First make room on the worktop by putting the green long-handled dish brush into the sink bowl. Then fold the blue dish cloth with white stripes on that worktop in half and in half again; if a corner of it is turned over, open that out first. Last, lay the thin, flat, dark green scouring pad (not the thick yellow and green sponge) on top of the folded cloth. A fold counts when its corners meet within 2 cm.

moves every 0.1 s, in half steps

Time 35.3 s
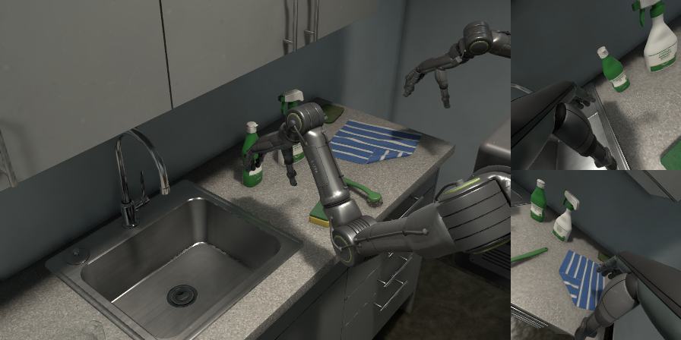C533 R633696653500600500425500566114t518487647i525624648m505625649r485625645l467623622e737663628 L509716580500600500575500434114t518513647i525376648m505376649r485375645l467377622e559721509

R501498496 L500498497
L504498499501504501500t500497501i500504501m500504500r500504500l500503501
L510498501504510501500t500493501i500507501m500507500r500507500l500505503
L519500507507520501500t500490501i500510501m500510500r500510500l500507504
L527502512509528503500t500489500i500510500m500511500r500511500l500506503
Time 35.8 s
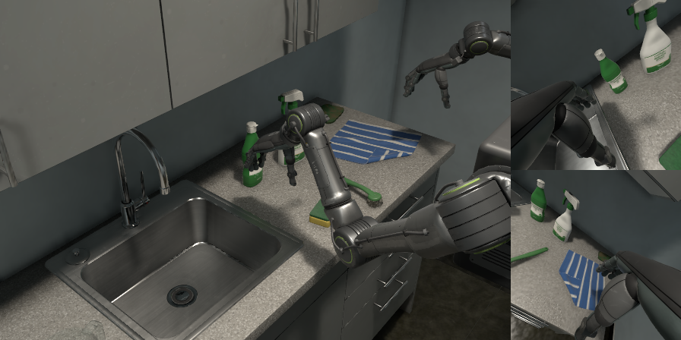C533 R634696653500600499425500566114t518487647i525624648m505625649r485625645l467623622e737664628 L511716581500600502571501430105t518506648i525384650m505382649r485382645l466381625e559722509

L533504518511534503500t500489500i500510500m500511500r500511500l501506503
L539504521511540503500t500490500i500510500m500511500r500511500l500506502
L540504522513542501500t500490500i500510500m500511500r500511500l500506502
L541504520513542501500t500489500i500510500m500511500r500511500l500508502
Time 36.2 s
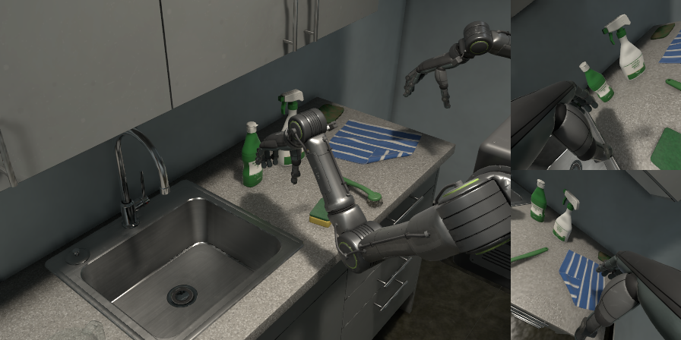C533 R634696653500600499425500566114t518487647i525624648m505625649r485625645l467623622e737664628 L517717586499600508553507415079t518493648i525397650m505396649r485396645l467391629e562724507

L540506519514542503500t500490500i500510500m500511500r500511500l500509501
L540506519514542503500t500490500i500510500m500511500r500511500l500510500
L540506519514544503500t500491500i500510500m500511500r500511500l500510500
L539506521514544503500t500491500i500506500m500505500r500505500l500510500
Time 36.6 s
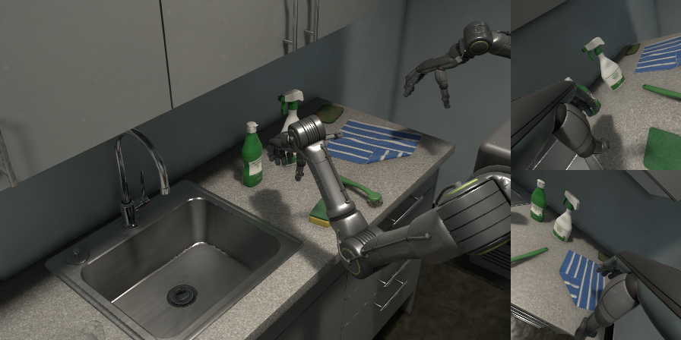C533 R634696653500600499425500566114t518487647i525624648m505625649r485625645l467623622e736664628 L524719590500599516529515406053t518481648i525409650m505410649r485410645l467403630e563727505

L539508521516544501500t500493500i500506500m500505500r500505500l500506500
L539508521514542500500t500497499i500505499m500502500l500506500
L539510521513542501500t501487497i500511498m500506499
L539508521513542501500t500499500i500501500m500501500
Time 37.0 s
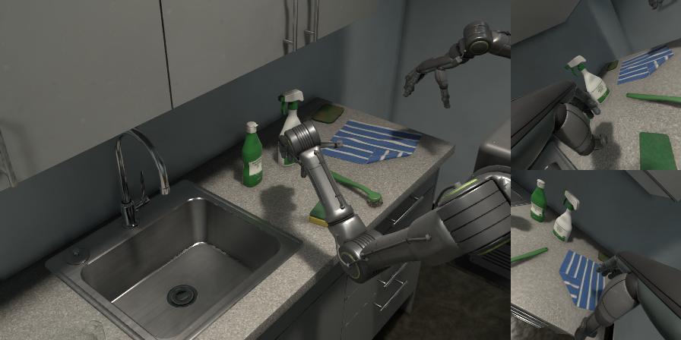C533 R633696653500600499425500566114t518487647i525624648m505625649r485625645l467623622e736664628 L531720594503597523506522403042t518474648i525416649m505414649r485414645l467411630e562728503

L541510520511544500500t500495500i500502500m500502500
L544512523510544496500t499505502i500495501m500499501
L547514526508544494500m500499500
L550514529508544491500t500503500
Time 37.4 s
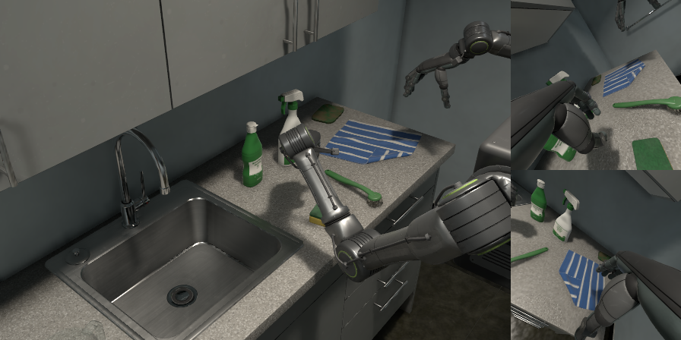C533 R634696653500600499425500566114t518487647i525624648m505625649r485625645l467623622e737664628 L538722599510596527480528406037t518471648i525417649m505416649r485415645l467412630e561727504

L550516529507544493500
L550516529506544491500
L550516529506544491500
L550518529506544491500
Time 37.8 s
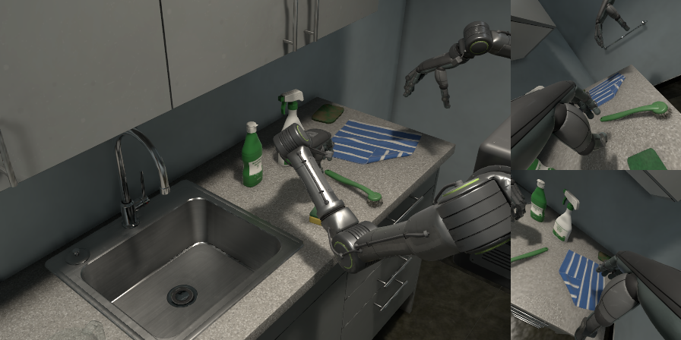C533 R634696653500600499425500566114t518487647i525624648m505625649r485625645l467623622e737664628 L548725605521594526457533416040t518473648i525415649m505415649r485415645l467412630e558723507

L550520529507544493500
L551520527507544493500
L551518527507544493500
L549518527506544491500
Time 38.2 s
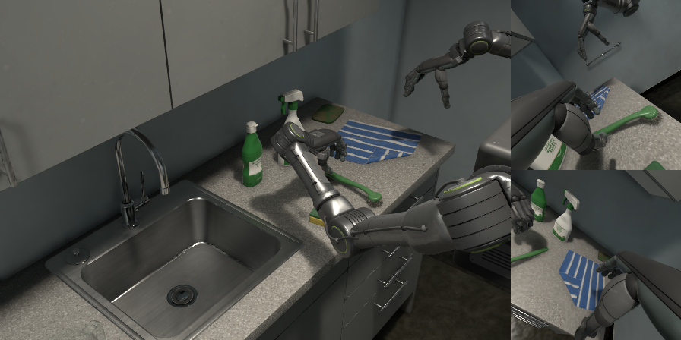C533 R633696653500600500425500566114t518487647i525624648m505625649r485625645l467623622e737664628 L558730611533592522436539434040t518473648i525415649m505415649r485415645l467412630e556716514

L546518525504540493500
L540516522506534494500
L533512515504526496500
R501496496 L521506510503518497500
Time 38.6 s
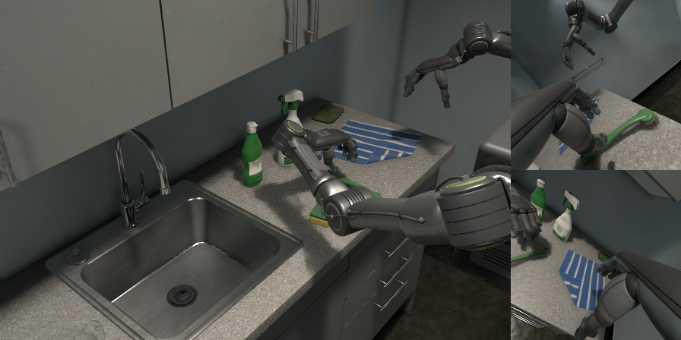C533 R633696653500600499425500566114t518487647i525624648m505625649r485625645l467623622e737664628 L566733615541590516424543451040t518473648i525415649m505415649r485415645l467412630e554705521

L511502503501510499500
hold
hold
L501496496
hold
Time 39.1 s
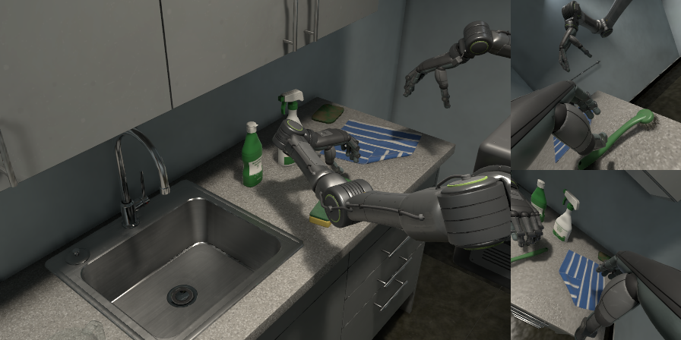C533 R634696653500600499425500566114t518487647i525624648m505625649r485625645l467623622e737663628 L568733616542590514422544455040t518473648i525415649m505415649r485415645l467412630e554702523

hold
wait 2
L501496493
hold
L501496493
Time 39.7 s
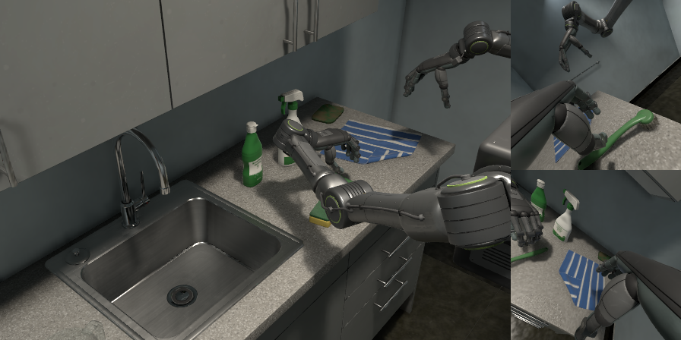C533 R634696653500600499425500566114t518487647i525624648m505625649r485625645l467623622e737663628 L568733616542590514422544455040t518473648i525415649m505415649r485415645l467412630e554703523

hold
hold
L507516498
L511534503500502500500
L514556505
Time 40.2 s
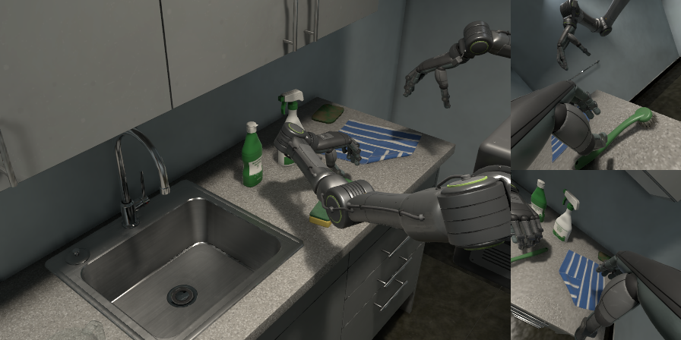C533 R634696653500600499425500566114t518487647i525624648m505625649r485625645l467623622e737663628 L569736616542590514422544455040t518473648i525415649m505415649r485415645l467412630e555703523

L516564507501502501500
L516564504
L514554503
L510542501
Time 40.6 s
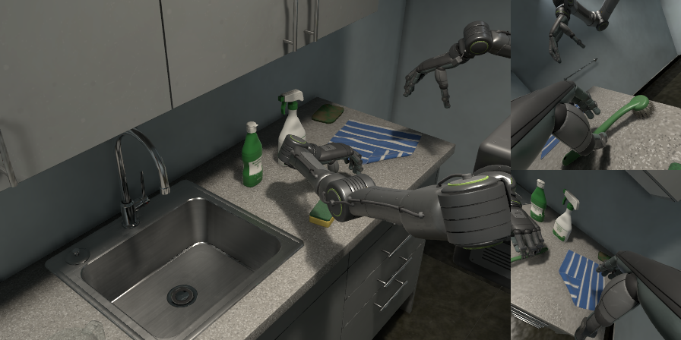C533 R634696653500600499425500566114t518487647i525624648m505625649r485625645l467623622e737663628 L571748618542590514422544456040t518473648i525415649m505415649r485415645l467412630e555700525

L507532498
L504518496500500500500
hold
hold
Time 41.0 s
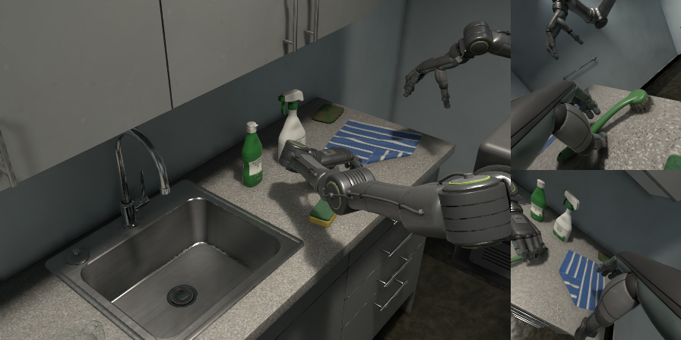C533 R634696653500600499425500566114t518487647i525624648m505625649r485625645l467623622e737663628 L572752618542590514422544456040t518473648i525415649m505415649r485415645l467412630e555696527

hold
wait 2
L503496491
L504494490
hold
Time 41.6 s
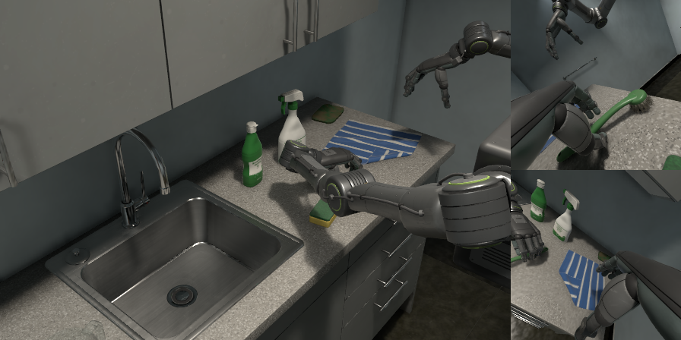C533 R634696653500600499425500566114t518487647i525624648m505625649r485625645l467623622e737663628 L572752618542590514422544456040t518473648i525415649m505415649r485415645l467412630e555697527

hold
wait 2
Lt500497500i500504500m500503500r500503500l500504500
L501496493t500496500i500506500m500505500r500505500l500505500
Lt500496500i500506500r500505500l500505500
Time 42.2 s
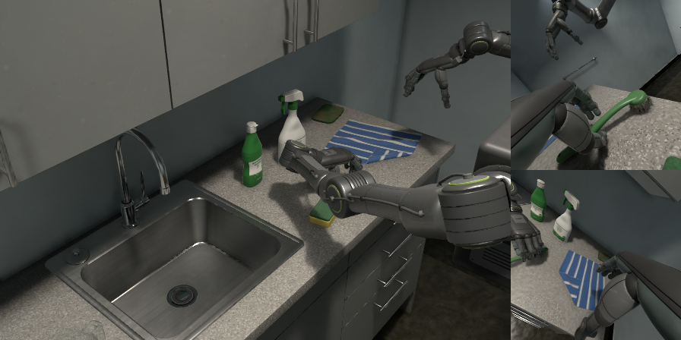C533 R634696653500600499425500566114t518487647i525624648m505625649r485625645l467623622e737663628 L572752618542590514422544456033t518470648i525420649m505419649r485418645l467416630e555698527

Lt500496500i500506500m500505500r500505500l500505500
Li500506500m500505500r500505500l500505500
Lt500497500i500506500m500505500r500505500l500505500
Lt500497500i500506500m500505500r500505500l500505500
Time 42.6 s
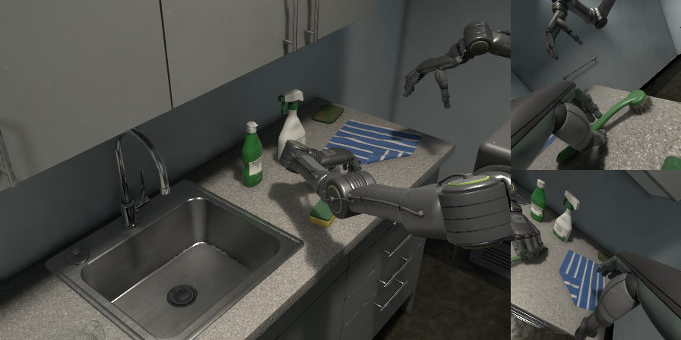C533 R634696653500600499425500566114t518487647i525624648m505625649r485625645l467623622e737663628 L572752618542590514422544456023t518466648i525426650m505425649r485424645l467422630e555698526

Lt500496500i500506499m500505500r500505500l500505500
Lt499496500i500501499m500505500r500505500l500505500
Lt499501500m500505500r500505500l501505500
Lm500505500r500505500l501505500
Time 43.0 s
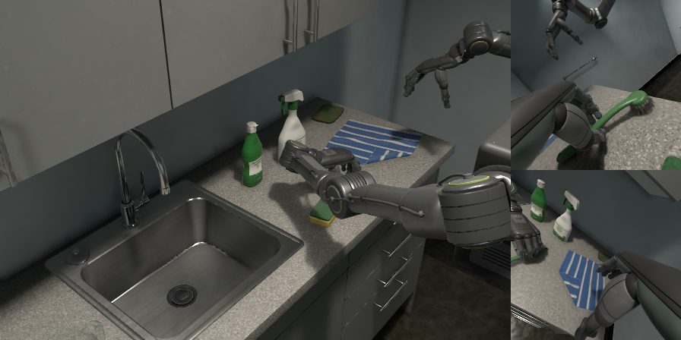C533 R634696653500600499425500566114t518487647i525624648m505625649r485625645l467623622e737663628 L572752618542590514422544456018t518465648i525428649m505430649r485430645l467429630e555698526

Lm500505500r500505500l500505500
Lt501494499i500501500m500500499r500503500l500502500
Lt501486497i500505499m500501498
Lt502480495i500508498m500503498
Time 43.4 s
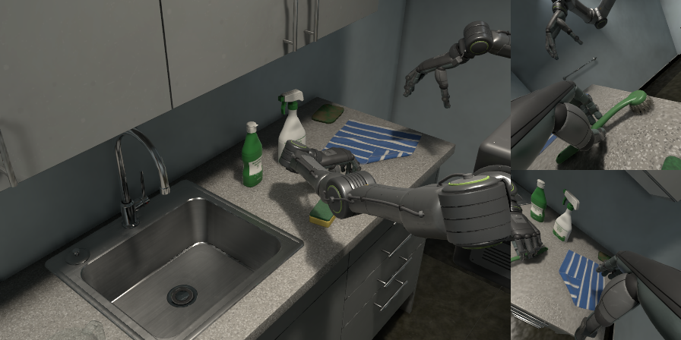C533 R634696653500600499425500566114t518487647i525624648m505625649r485625645l467623622e737663628 L572752618542590514422544456016t518463648i525428649m505431649r485434645l467432630e555698526

Li499509497m500505498
Li499511496m500507497r500501500l500501500
Lt501485495i499512496m501508497
hold
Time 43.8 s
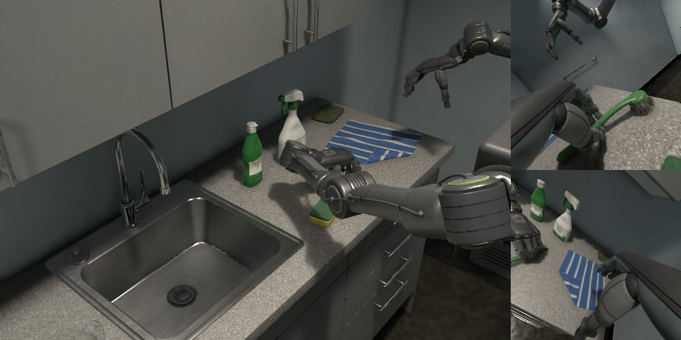C533 R634696653500600499425500566114t518487647i525624648m505625649r485625645l467623622e737663628 L572752618542590514422544456014t518461647i525428649m505431649r485435645l467432630e555698526

Lt501484495
hold
hold
L500476492
L496456490
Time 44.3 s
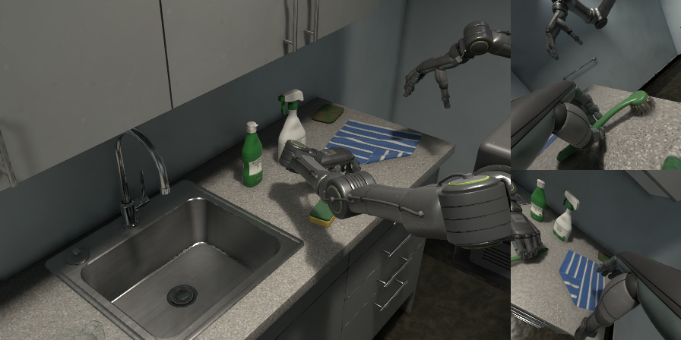C533 R634696653500600499425500566114t518487647i525624648m505625649r485625645l467623622e737663628 L572751618542590514422544456014t518461647i525429649m505431649r485435645l467432630e555699526

L488432486
L478418482
L464416474499492501500
L451424467496484504500
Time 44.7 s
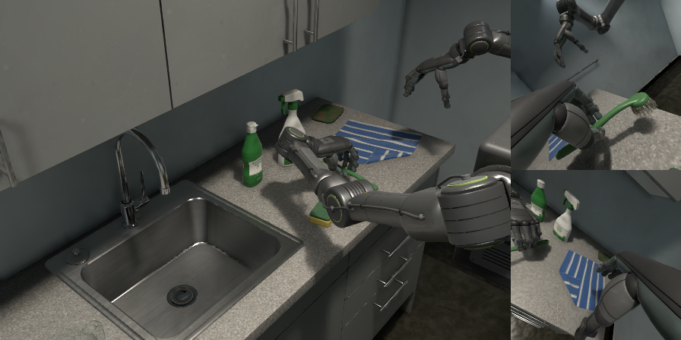C533 R634696653500600499425500566114t518487647i525624648m505625649r485625645l467623622e737663628 L568738616541590514422543455013t518461647i525429649m505431649r485435645l467432630e555703523

L434438453493474507500
L417448445490466510500
L414458442489464512500
L420466448490468510500
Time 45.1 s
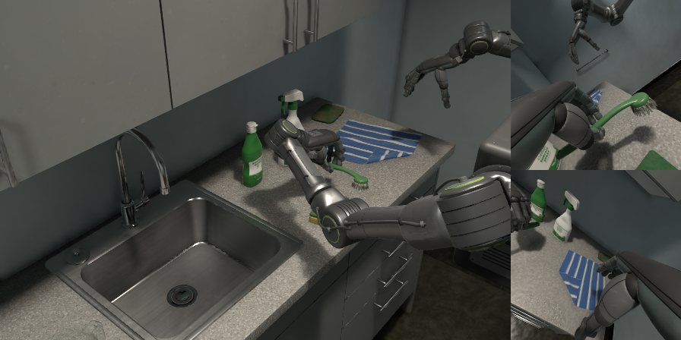C533 R633696653500600499425500566114t518487647i525624648m505625649r485625645l467623622e737663628 L554729608533593517430536439013t518461647i525429649m505431649r485435645l467432630e551712514

L438474460493476507500
L457484472496484504500
L479490485497490503500
hold
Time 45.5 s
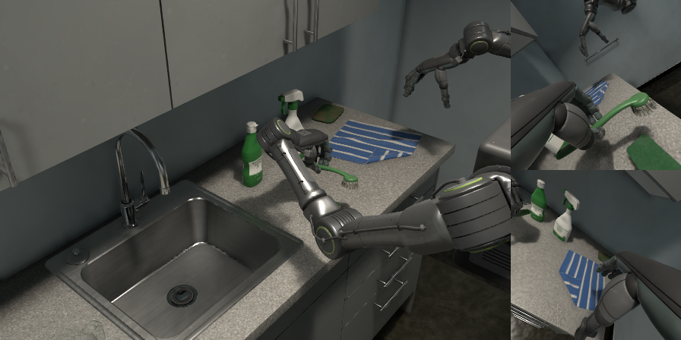C533 R633696653500600499425500566114t518487647i525624648m505625649r485625645l467623622e737663628 L545726602527595518437532429013t518461647i525429649m505431649r485435645l467432630e548715510

hold
L500498494
hold
hold
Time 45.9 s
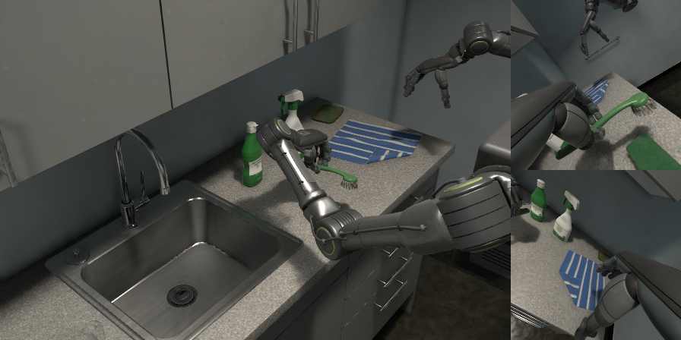C533 R634696653500600499425500566114t518487647i525624648m505625649r485625645l467623622e737663628 L545726602527595517437531429013t518461647i525429649m505431649r485435645l467432630e548715509

Ri499500500m500494500r500499500
Ri497500500m500466495r500479501l500494503
Ri494500500m501437470r501444487l503463507
Ri494500499m502439449r503427452l508430486
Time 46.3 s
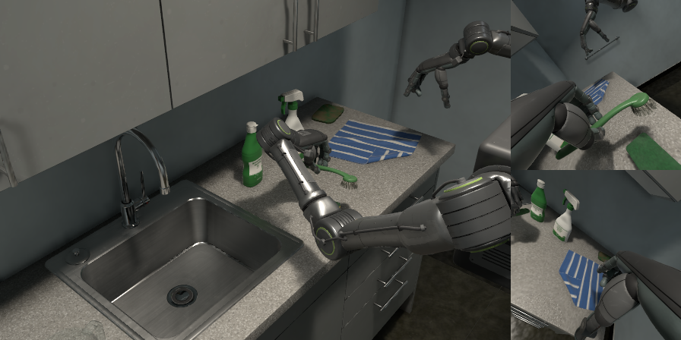C533 R634696653500600499425500566094t518487647i521623648m505574633r486584640l468600630e737663628 L545726602527595517437531429013t518461647i525429649m505431649r485435645l467432630e548715509

Rm503464447r503448439l508432453
Rm502488468r502479450l504463445
Rl501493462
Rm500499497l500501489
